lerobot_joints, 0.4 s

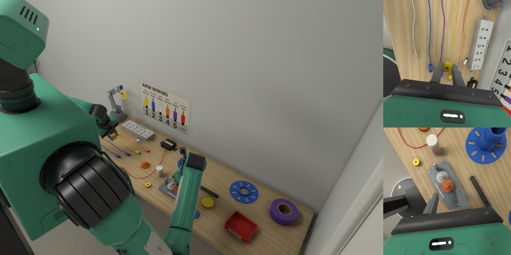R joints 15 14 -28 104 -143 92 -42, 515 -73 96, 9 40 -91, 97 -22 0, 46. L joints 29 70 -63 119 -146 66 149, 479 400 109, 38 14 -92, 93 -1 38, 25. Torso joints 791. Base. Camera -59 -610 970, 61 53 -59, 68 -73 5
{"right_j1.pos": 15.1, "right_j2.pos": 14.3, "right_j3.pos": -28.1, "right_j4.pos": 104.0, "right_j5.pos": -142.7, "right_j6.pos": 92.0, "right_j7.pos": -41.6, "right_grip.pos": 41, "left_j1.pos": 29.5, "left_j2.pos": 70.1, "left_j3.pos": -62.8, "left_j4.pos": 118.5, "left_j5.pos": -146.2, "left_j6.pos": 65.6, "left_j7.pos": 148.7, "left_grip.pos": 22, "t1.pos": 790.9, "forward.pos": 0.0, "left.pos": 0.0, "turn_left.pos": 0.0}

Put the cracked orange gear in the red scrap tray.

{"right_j1.pos": 16.3, "right_j2.pos": 11.6, "right_j3.pos": -30.2, "right_j4.pos": 101.2, "right_j5.pos": -144.5, "right_j6.pos": 90.5, "right_j7.pos": -40.8, "right_grip.pos": 42, "left_j1.pos": 29.5, "left_j2.pos": 70.1, "left_j3.pos": -62.8, "left_j4.pos": 118.6, "left_j5.pos": -146.2, "left_j6.pos": 65.7, "left_j7.pos": 148.8, "left_grip.pos": 11, "t1.pos": 790.5, "forward.pos": -0.1, "left.pos": 0.0, "turn_left.pos": 0.0}
